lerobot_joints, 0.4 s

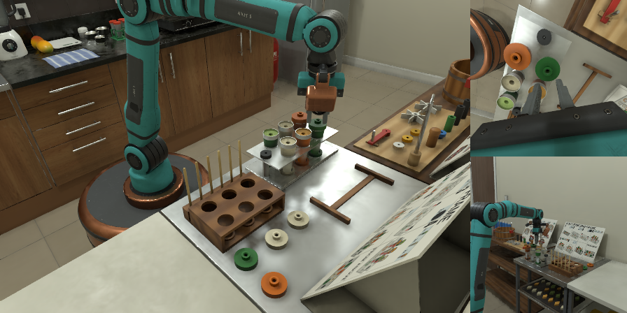R joints -2 9 91 0 80 72, 751 25 143, 0 0 -100, 94 34 -1, 30. Camera 997 -751 570, -46 69 -56, 85 52 -5
{"j1.pos": -2.2, "j2.pos": 9.3, "j3.pos": 90.5, "j4.pos": -0.3, "j5.pos": 80.2, "j6.pos": 72.4, "grip.pos": 27}

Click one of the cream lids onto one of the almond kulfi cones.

{"j1.pos": 6.5, "j2.pos": 12.3, "j3.pos": 88.4, "j4.pos": -0.2, "j5.pos": 79.4, "j6.pos": 63.7, "grip.pos": 31}
